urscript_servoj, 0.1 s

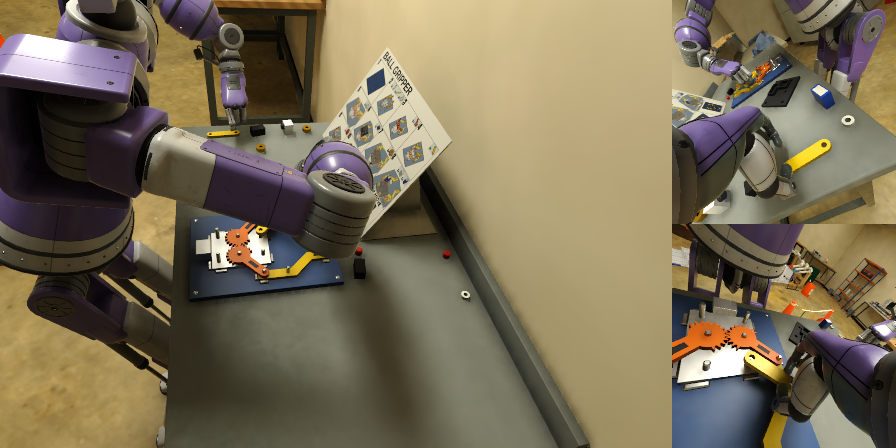R joints 99 24 -110 102 114 -55 -77, 301 16 871, -3 -1 -100, -77 64 2, 7, tips 18 31 107, 18 61 108, 6 44 63, -10 43 55. L joints 103 104 -120 109 123 -56 -104, 224 391 872, 0 0 -100, -7 100 0, 17, tips 17 -24 107, 17 -70 107, 6 -44 74, -10 -41 66. Torso joints 476. Base. Camera 213 -702 1575, 22 68 -70, 97 -21 10
servoj([1.7218, 0.4249, -1.9151, 1.7810, 1.9878, -0.9590, -1.3378]) # right
rq_move(236) # right
set_thumb([0.018, 0.031, 0.107]) # right
set_index([0.018, 0.061, 0.108]) # right
set_middle([0.006, 0.044, 0.063]) # right
set_ring([-0.010, 0.043, 0.055]) # right
servoj([1.8022, 1.8095, -2.0872, 1.9021, 2.1542, -0.9753, -1.8146]) # left
rq_move(209) # left
set_thumb([0.017, -0.024, 0.107]) # left
set_index([0.017, -0.070, 0.107]) # left
set_middle([0.006, -0.044, 0.074]) # left
set_ring([-0.010, -0.041, 0.066]) # left
set_torso([0.476])
set_base([0.000, 0.000, 0.0000])

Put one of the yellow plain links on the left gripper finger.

servoj([1.7183, 0.4241, -1.9165, 1.7787, 1.9840, -0.9563, -1.3385]) # right
rq_move(255) # right
set_thumb([0.019, 0.039, 0.103]) # right
set_index([0.020, 0.052, 0.103]) # right
set_middle([0.006, 0.045, 0.063]) # right
servoj([1.8024, 1.8088, -2.0873, 1.9010, 2.1549, -0.9756, -1.8152]) # left
rq_move(208) # left
set_thumb([0.017, -0.025, 0.107]) # left
set_index([0.017, -0.069, 0.107]) # left
set_ring([-0.010, -0.041, 0.065]) # left
set_base([0.000, 0.000, 0.0001])
